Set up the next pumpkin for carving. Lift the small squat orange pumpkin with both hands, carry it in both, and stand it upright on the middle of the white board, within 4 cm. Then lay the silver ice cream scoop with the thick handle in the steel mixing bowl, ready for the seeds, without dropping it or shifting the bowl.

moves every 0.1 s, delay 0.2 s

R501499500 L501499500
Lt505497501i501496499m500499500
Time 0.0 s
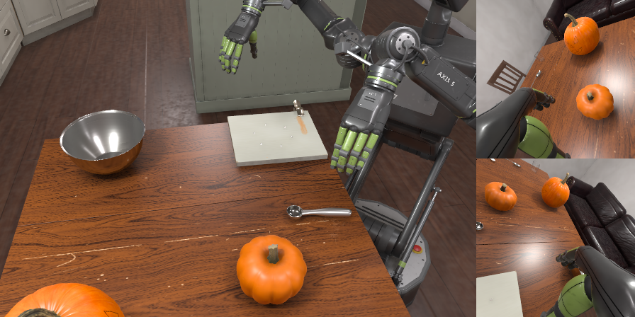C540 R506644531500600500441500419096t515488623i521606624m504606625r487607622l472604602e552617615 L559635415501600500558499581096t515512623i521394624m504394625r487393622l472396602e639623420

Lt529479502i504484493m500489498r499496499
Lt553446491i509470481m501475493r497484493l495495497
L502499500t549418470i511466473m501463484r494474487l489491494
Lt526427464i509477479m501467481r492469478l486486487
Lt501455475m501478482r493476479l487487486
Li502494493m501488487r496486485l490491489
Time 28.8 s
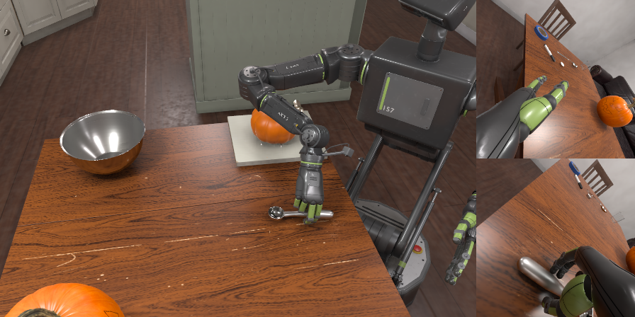C540 R551718448486599500502500400038t515520624i524573626m506573625r490540566l478539560e513664535 L609681398402517503497467594049t569412586i534354593m506343598r478354596l450376581e727685431

Rt500504500i500494500m500495500
Rt500504500i500494500m500495500
Rt500504500i500494500m500495500
Rt500499500i500499499m500495500
Rt500499500m500495500
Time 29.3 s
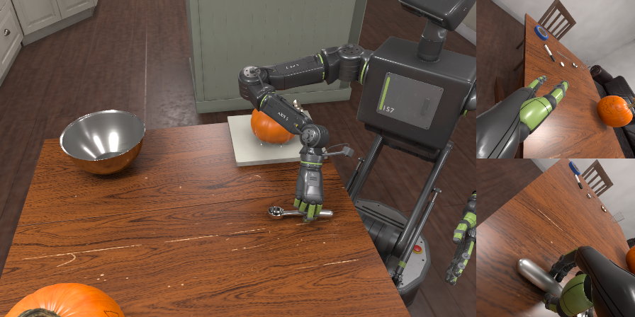C540 R551718448486599500502500400024t515525624i524564626m506565625r490540566l478539560e513664535 L609681398402517503497467594049t569412586i534354593m506343598r478354596l450376581e727685431

Rt500502500i500497500m500500499
Rt501512498i499493499m500498499r500500499l501500499
Rt501520495i498490497m500495497r500500497l501500497
R500497501t502524493i498488496m499491496
R499490501499502500500t502522493i498488496r500500497l501500497
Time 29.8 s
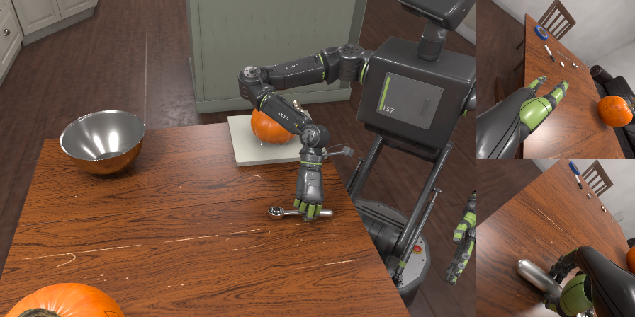C540 R551718448486599500502500400021t515525625i524562626m506561625r490540566l478539560e513664535 L609681398402517503497467594049t569412586i534354593m506343598r478354596l450376581e727685431

R498481502499503499500t503522493i498487496m499490496r500500497l501500497
R497475502499504499500m500490496r500500497
R497471502498504500500r500500497l500500498e498485503
R497471502498504500500r500500497l500500498e499486502
R497474501499504500500e499489501
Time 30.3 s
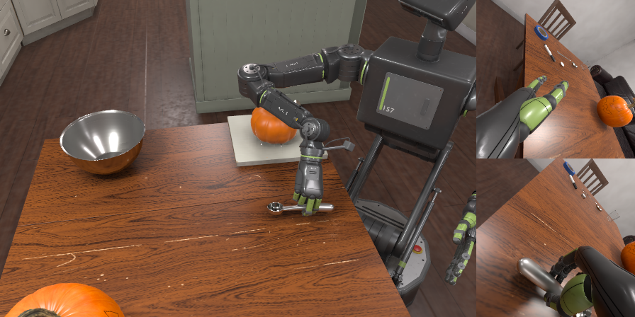C540 R550712448487599499498499400018t515528624i524561626m506561625r490540561l479539555e512662536 L609681398402517503497467594049t569412586i534354593m506343598r478354596l450376581e727685431

R498485501499503500500r500501498l500501498e499493501
hold
hold
Rr499501499l500501499
R500496501
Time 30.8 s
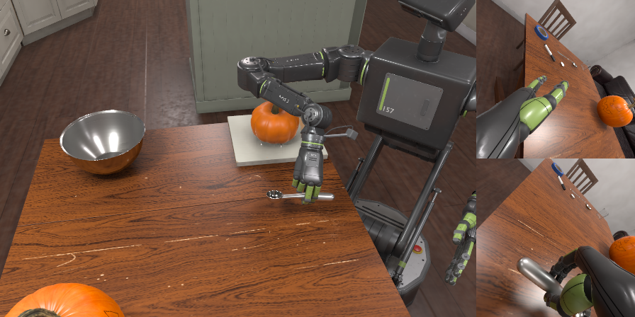C540 R549702449487599498492496400018t515528624i524561626m506561625r491540558l479540552e512657537 L609681398402517503497467594049t569412586i534354593m506343598r478354596l450376581e727685431

R499483501499502500500
R495468502498505499500r500501499l500501499
R483464507498508499500
R470465512497511499500
R461472516495512499500
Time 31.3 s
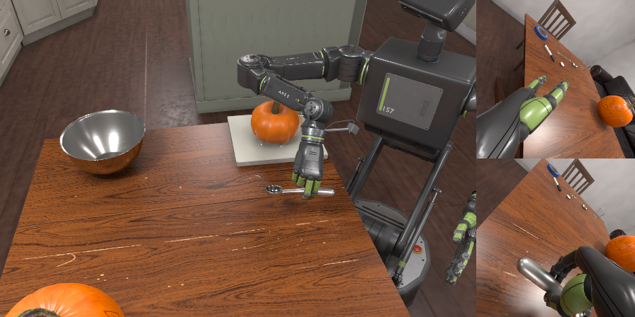C540 R548695449487599497488495401018t515528624i524561626m506561625r490541557l478541551e512654537 L609681398402517503497467594049t569412586i534354593m506343598r478354596l450376581e727685431

R456478518495513499500e498495535
R453483519495514499500e500497534
R452486519495514500500e501499534
R452489519496513500500e502501531
R452489519496513499500e503502527
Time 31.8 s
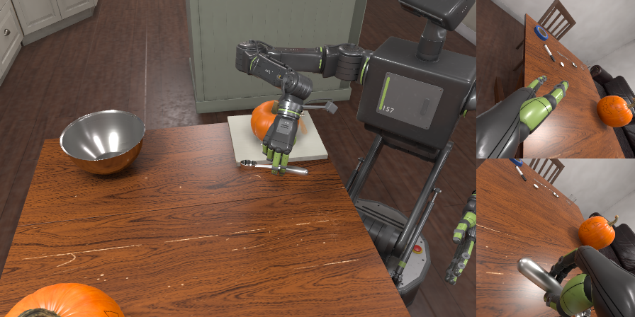C540 R527681457488599491466488407018t515528624i524561626m506561625r490542556l478542551e511650553 L609681398402517503497467594049t569412586i534354593m506343598r478354596l450376581e727685431

R450491520495514499500e504503526
R451493520495514500500e504503521
R451493520495514500500e504502518
R450493520495514499500e504502515
R450493520495514499500e504500513
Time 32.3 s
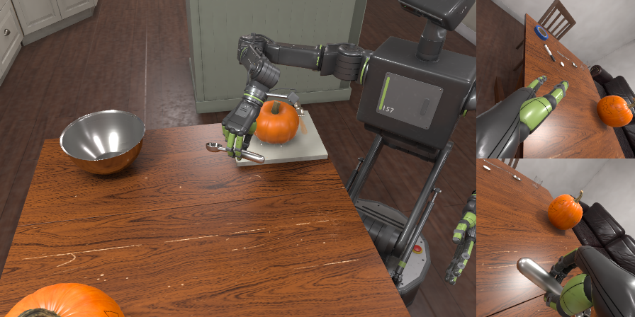C540 R500676467487598486443481420018t515528624i524561626m506561625r490542556l478542551e512651568 L608681398402517503497467594049t569412586i534354593m506343598r478354596l450376581e727685431

R451493520495514500500
R451493520495514500500
R451494519496513500500
R451493519496513500500
R451493519495514499500
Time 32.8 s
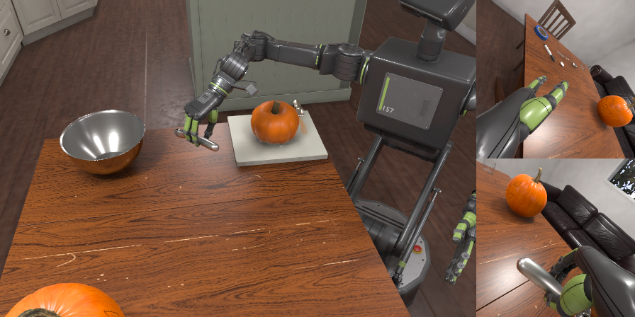C540 R472673477485597480424476440018t515528624i524561626m506561625r490542556l478542551e514652574 L608681398402517503497467594049t569412586i534354593m506343598r478354596l450376581e727685431

R451493520495514499500
R452493519495514500500
R452493518495514500500e498496488
R451493519496514500500
R454494518496513500500
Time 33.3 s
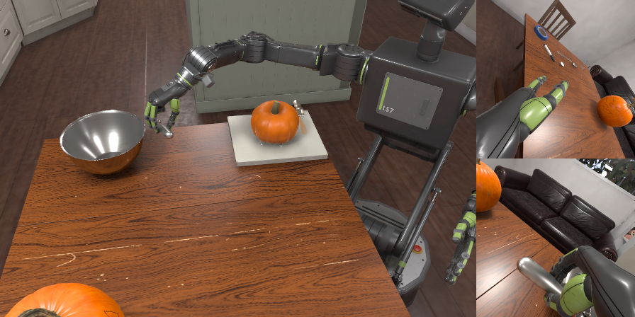C540 R444670487482595476411474464018t515528624i524561626m506561625r490542556l478542551e513652571 L608681398402517503497467594049t569412586i534354593m506343598r478354596l450376581e727685431

R456497517496513500500
R459501516496512501500
R462506514496511501500
R470513511497509501500
R478519507498507501500
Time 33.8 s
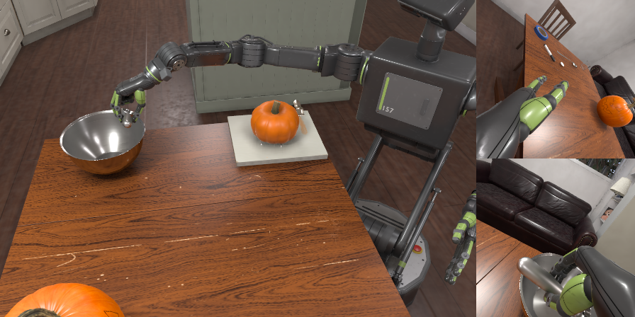C540 R418670497478594473404474489018t515528624i524561626m506561625r490542556l478542551e511650559 L608681398402517503497467594049t569412586i534354593m506343598r478354596l450376581e727685431

R487523504499504501500
R495525501
R499527500
R500527500
R501524499
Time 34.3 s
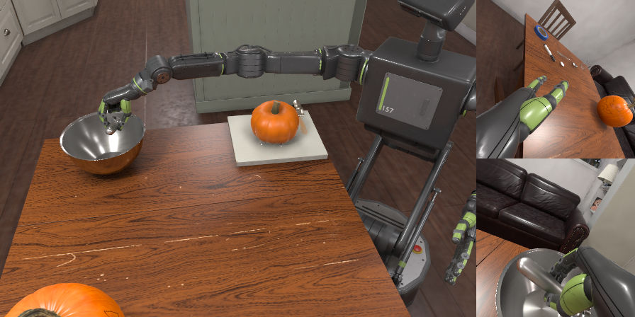C540 R407681500475593472404474500018t515528624i524561626m506561625r490542556l478542551e511653548 L608681398402517503497467594049t569412586i534354593m506343598r478354596l450376581e727685431

R501520499
R501511499
R501502500
Ri498486495m499491497r500501500
hold
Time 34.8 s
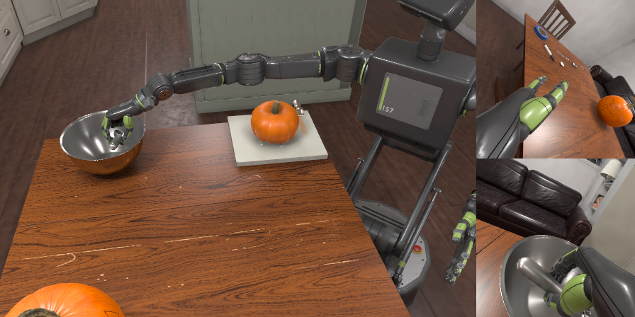C540 R406694500475592472404474500018t515528624i524561626m506561625r490542556l478542551e511659547 L608681398402517503497467594049t569412586i534354593m506343598r478354596l450376581e727685431

hold
hold
R502497500
hold
R502497500
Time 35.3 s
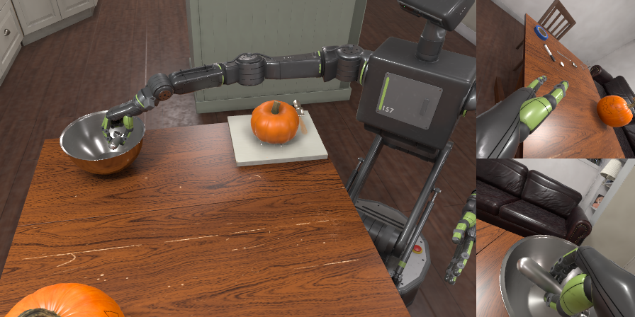C540 R406694500475592472404474500018t515528624i524560626m506561625r490543556l478542551e511659547 L608681398402517503497467594049t569412586i534354593m506343598r478354596l450376581e727685431

hold
hold
R501504499500500501500
R500510499500500502500
R499512499500500503500
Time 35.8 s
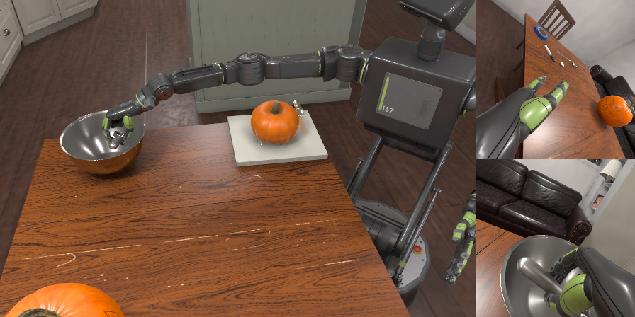C540 R406694500474592472404473500018t515528624i524560626m506561625r490543556l478542551e511659548 L608681398402517503497467594049t569412586i534354593m506343598r478354596l450376581e727685431

R499512499500500503500
R500510499
R501507500500500501500
R501505501
R500504501
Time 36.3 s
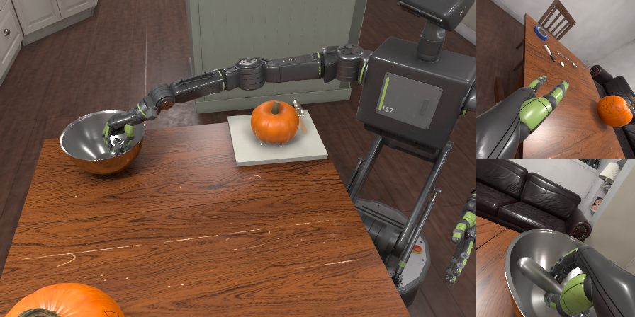C540 R405701499471591472405470500018t515528624i524560626m506561625r490543556l478542551e511663547 L608681398402517503497467594049t569412586i534354593m506343598r478354596l450376581e727685431

hold
hold
hold
R502499501t501511497i498493497m500495498
Rt500499500i500499500m500499500
Rt500498500i500502500m500502500
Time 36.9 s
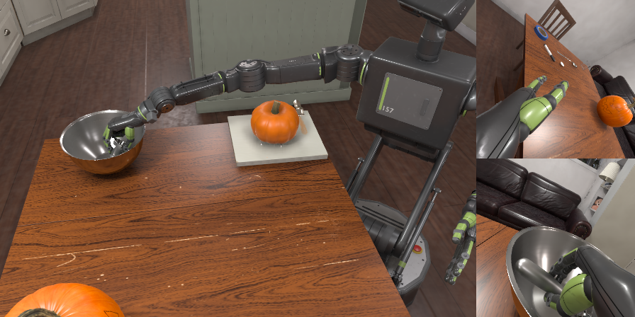C540 R405703499471591472405470500018t515528624i525560626m506561625r490543556l478542551e511664546 L608681398402517503497467594049t569412586i534354593m506343598r478354596l450376581e727685431

R501498500t500497500i500504500m500505500
Rt500491500i501513500m500512500r500499502l500499501
Ri500514499m500511500r500499504l501497503
Rt500497500i499509499m500507500l500499504
Ri499502500r500499506l500499503
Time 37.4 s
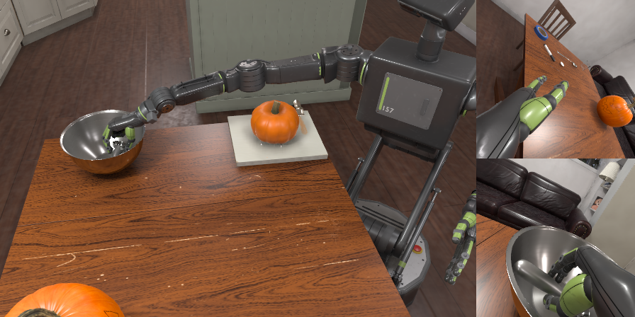C540 R405704499471591472405470500029t515523624i525567626m506567626r490542557l478542551e511664546 L608681398402517503497467594049t569412586i534354593m506343598r478354596l450376581e727685431

R501498500t500502500i499498501l500499506
Ri500498500r500499505
Rt500501500r500500502
Rr500500502
hold
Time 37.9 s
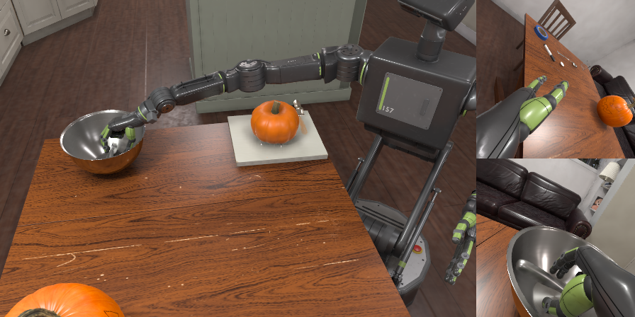C540 R405704499471591472405470500039t515520624i524574626m506574626r490541564l478539558e511664546 L608681398402517503497467594049t569412586i534354593m506343598r478354596l450376581e727685431

R502494501e499494504
R502486501
R503478501m501499500l501500500
R504474501
R505471501
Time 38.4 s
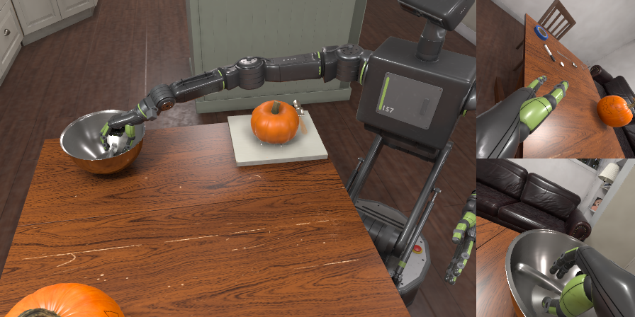C540 R405700499471591472405470500039t515520624i524573625m506574626r490541566l478539559e511662547 L608681398402517503497467594049t569412586i534354593m506343598r478354596l450376581e727685431

R507468502
R510465502
R513463503
R518462504
R523463505
